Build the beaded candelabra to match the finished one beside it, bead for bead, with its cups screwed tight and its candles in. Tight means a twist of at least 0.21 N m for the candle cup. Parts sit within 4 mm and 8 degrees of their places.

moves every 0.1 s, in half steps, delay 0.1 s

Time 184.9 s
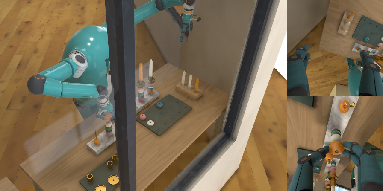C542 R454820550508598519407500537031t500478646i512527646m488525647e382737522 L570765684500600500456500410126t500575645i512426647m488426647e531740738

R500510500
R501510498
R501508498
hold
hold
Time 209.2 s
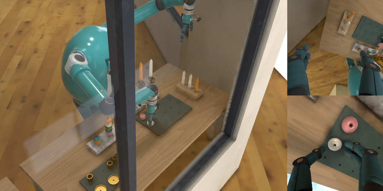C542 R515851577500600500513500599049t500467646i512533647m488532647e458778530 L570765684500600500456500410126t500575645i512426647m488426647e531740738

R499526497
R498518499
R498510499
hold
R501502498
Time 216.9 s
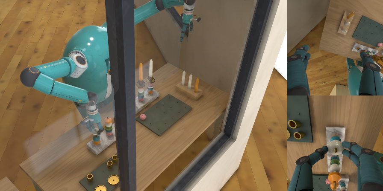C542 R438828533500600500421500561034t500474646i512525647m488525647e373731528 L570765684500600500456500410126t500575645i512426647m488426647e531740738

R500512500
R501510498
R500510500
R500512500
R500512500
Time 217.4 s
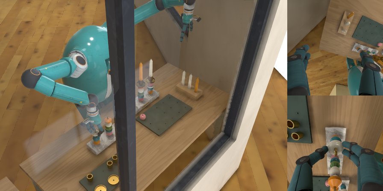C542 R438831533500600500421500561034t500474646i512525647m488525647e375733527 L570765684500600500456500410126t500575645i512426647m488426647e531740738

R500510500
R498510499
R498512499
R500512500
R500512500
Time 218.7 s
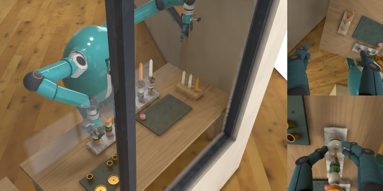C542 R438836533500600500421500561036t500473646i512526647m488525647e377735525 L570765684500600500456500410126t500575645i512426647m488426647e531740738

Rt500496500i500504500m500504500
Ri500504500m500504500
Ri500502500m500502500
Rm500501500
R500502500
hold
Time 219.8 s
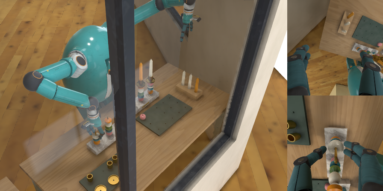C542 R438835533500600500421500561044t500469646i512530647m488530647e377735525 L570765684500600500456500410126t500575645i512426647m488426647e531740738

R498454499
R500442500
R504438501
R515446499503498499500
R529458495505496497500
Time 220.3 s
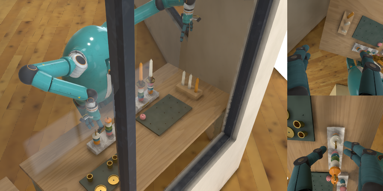C542 R438821533501600500421501561044t500469646i512530647m488530647e371729530 L570765684500600500456500410126t500575645i512426647m488426647e531740738

R546474494505496497500
R561490493507496498500
R572500493508494496500
R578504493508494494500
R577508492508494494500
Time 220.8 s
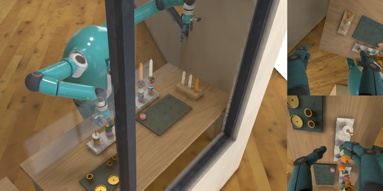C542 R454816531503600506418499557044t500469646i512530647m488530647e379735524 L570765684500600500456500410126t500575645i512426647m488426647e531740738

R574508493508494494500
R571510503506494494500
R562512517506494496500
R552514532506496496500
R543516546504496495500e544520489
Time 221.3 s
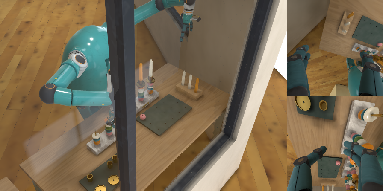C542 R473819533507599514415499553044t500469646i512530647m488530647e395745515 L570765684500600500456500410126t500575645i512426647m488426647e531740738

R537518559503496497500
R535518565503498499500
R535520567503498497500
R533518570503498497500
R533520570503498497500
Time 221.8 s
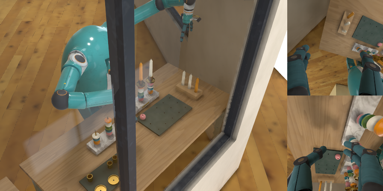C542 R483824550509598517413499550044t500469646i512530647m488530647e408752513 L570765684500600500456500410126t500575645i512426647m488426647e531739738

R532520568503498497500
R531518570503498499500e562524504
R532518568503498499500
R535516567503498497500
R535516567505498497500
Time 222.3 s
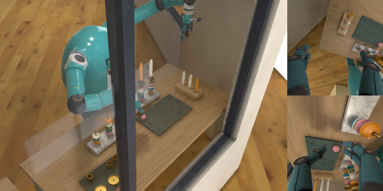C542 R493829569510597520412500548044t500469646i512530647m488530647e425760514 L570765684500600500456500410126t500575645i512426647m488426647e531740738

R533518566
R530520563503498499500
R524524553503498497500
R519530538
R513540523501498498500
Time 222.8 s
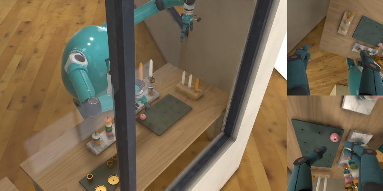C542 R501835585512597523412500547044t500469646i512530647m488530647e441769518 L570765684500600500456500410126t500575645i512426647m488426647e531740738

R507542511
R503540503e505518504
R502536501
R502526501
R500516500
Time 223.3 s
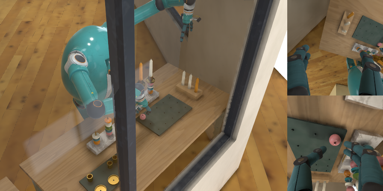C542 R502846588512597523411500546044t500469646i512530647m488530647e445775521 L570765684500600500456500410126t500575645i512426647m488426647e531740738

hold
R500502500
hold
hold
R500504500
R500508500
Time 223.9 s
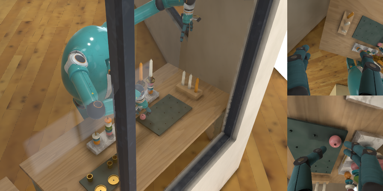C542 R502847588512597523411500546044t500469646i512530647m488530647e445776521 L570765684500600500456500410126t500575645i512426647m488426647e531740738

R499516502
R500522500
R500524500
R500522500502500501500
R501518498
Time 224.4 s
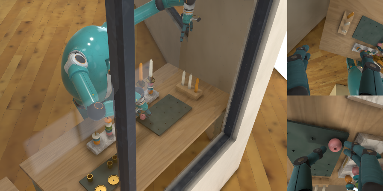C542 R502852588512597523411500546044t500469646i512530647m488530647e445779522 L570765684500600500456500410126t500575645i512426647m488426647e531740738

R501510498
R502504501
hold
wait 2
Rt500506500i500495500m500495500
hold
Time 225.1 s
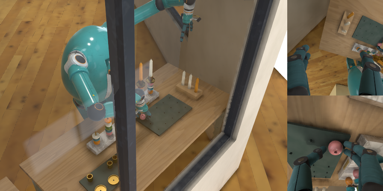C542 R503854588512596524411499546044t500469646i512530647m488530647e445781522 L570765684500600500456500410126t500575645i512426647m488426647e531740738

Rt500506500i500495500m500495500
Rt500506500i500495500m500495500
Rt500506500i500495500m500495500
Rt500501500i500499500m500495500
Rt500504498i500498499m500498499
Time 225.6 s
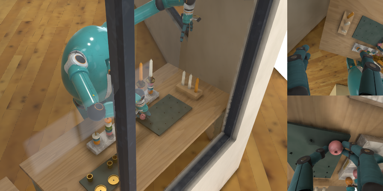C542 R503854588512596524411500546032t500476646i512525647m488523647e445781522 L570765684500600500456500410126t500575645i512426647m488426647e531740738

Rt500507497i500495498m500496498
Rt500511497i500493498m500495498
Rt500508498i500494499
Rm500496499
R498498499
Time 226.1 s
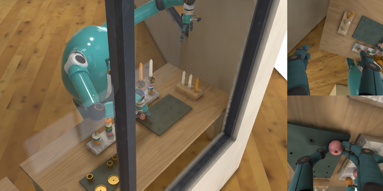C542 R503854588512596524411500546030t500477646i512525647m488523646e445781522 L570765684500600500456500410126t500575645i512426647m488426647e531740738

R498494499
R499486502
R499476502
R498466499
R499460497
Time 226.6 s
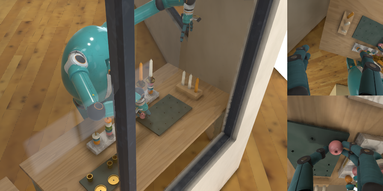C542 R503851588512596524411500546030t500477646i512525647m488523646e445779522 L570765684500600500456500410126t500575645i512426647m488426647e531740738

R498458493
R494458487499502502500t500508498i500492498m500495499
R486464474t500509497m500494498
R480466459500502500500t500510497i500491497
R474468447500504500500
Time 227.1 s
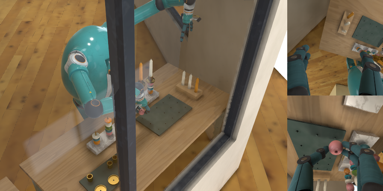C542 R501840585512597523412499547030t500477646i512525647m488523646e442772519 L570765684500600500456500410126t500575645i512426647m488426647e531740738

R470470439500504500500
R469470437500504500500i500492498m500494499
R467472436500504500500
R467472436500504500500
R467472436500504500500
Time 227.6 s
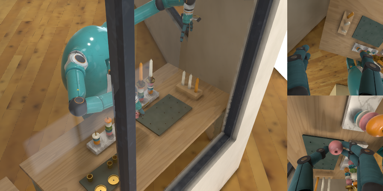C542 R493832568513597523414500550029t500477646i512524647m488522646e424763513 L570765684500600500456500410126t500575645i512426647m488426647e531740738

R469470435499504502500e437456498
R467472434499506502500
R467472434
R465476433500504500500
R467472434500504500500
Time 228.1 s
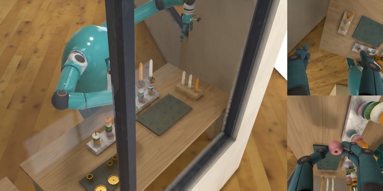C542 R483824550514597522416500554029t500477646i512524647m488522646e406752513 L570765684500600500456500410126t500575645i512426647m488426647e530739738

R466472438500504500500
R461474447499506502500
R453476457499506502500
R444480471500506500500
R434484484500508500500
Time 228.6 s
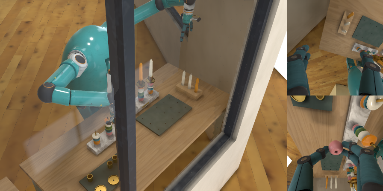C542 R473817534514597521419499558029t500477646i512524647m488522646e392743517 L570765684500600500456500410126t500575645i512426647m488426647e530739738

R428486495500508500500
R423488502500508500500
R423488504499508502500
R423488504499506502500e438458559
R428490501500506500500
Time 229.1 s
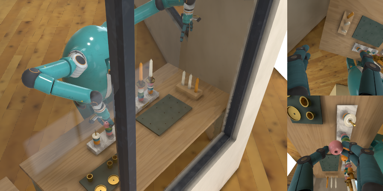C542 R453813533516597520423500564029t500477646i512524647m488522646e374730528 L570765684500600500456500410126t500575645i512426647m488426647e530739738

R439494500500506500500
R454498497500506500500
R468508500
R483512501
R494512500
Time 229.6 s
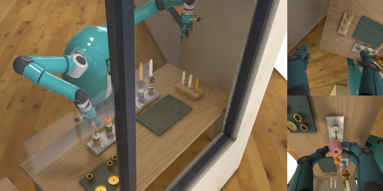C542 R438812533517597519427500568029t500477646i512524647m488522646e363723541 L570765684500600500456500410126t500575645i512426647m488426647e531740738

R498508499
hold
hold
R502506501
R504514499
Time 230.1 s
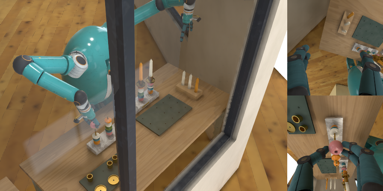C542 R437814533517597519426500568029t500477646i512524647m488522646e363723541 L570765684500600500456500410126t500575645i512426647m488426647e531740738

R504518499
R503518499
R500512500
R500504500
hold
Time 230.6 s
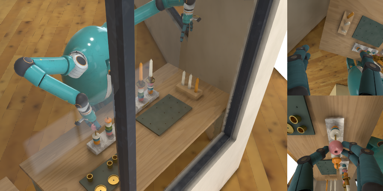C542 R438818533517597519426500568029t500477646i512524647m488522646e365724538 L570765684500600500456500410126t500575645i512426647m488426647e531740738

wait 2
R500504500
R500508500
R500512500
R500512500
R500512500
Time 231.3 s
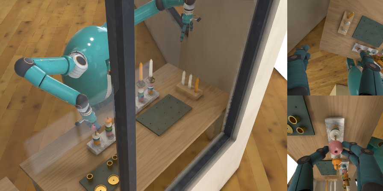C542 R438820533517597519426500568029t500477646i512524647m488522646e366725537 L570765684500600500456500410126t500575645i512426647m488426647e531740738

R498510499t500508497i500493498m500495498
R498510499t500507498i500494499m500496499
R498512499
R499512497t500508498m500495499
R499512497t500509497i500492498m500494499
